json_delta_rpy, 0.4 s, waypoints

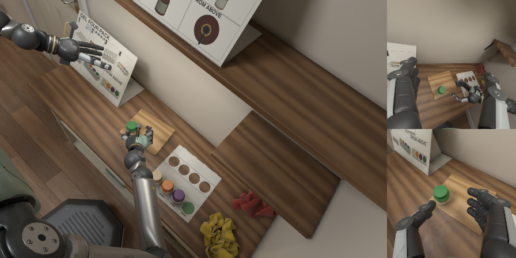R 529 37 128, 54 60 -59, 75 -66 1, 62, tips 0 -41 145, 23 39 146, 0 39 147, -23 40 147. L 530 236 410, 75 -47 -46, -28 -86 42, 126, tips 0 76 145, 23 -74 147, 0 -74 147, -23 -74 147. Base. Camera 214 -388 1105, 46 24 -86, 69 -70 17

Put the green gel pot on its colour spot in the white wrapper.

{"right": {"position": {"x": 9.9, "y": 69.4, "z": -2.3}, "rotation": {"roll": 0.0, "pitch": 0.0, "yaw": -0.1}, "thumb": {"thumb_x": 0.0, "thumb_y": 0.0, "thumb_z": -0.1}, "index": {"index_x": 0.0, "index_y": 0.2, "index_z": 0.0}, "middle": {"middle_x": 0.0, "middle_y": 0.3, "middle_z": 0.0}, "ring": {"ring_x": 0.0, "ring_y": -0.3, "ring_z": 0.0}}, "left": {"position": {"x": -0.1, "y": 0.1, "z": 0.2}}, "base": {"forward": -0.1, "left": 0.1, "turn_left": 0.0}}
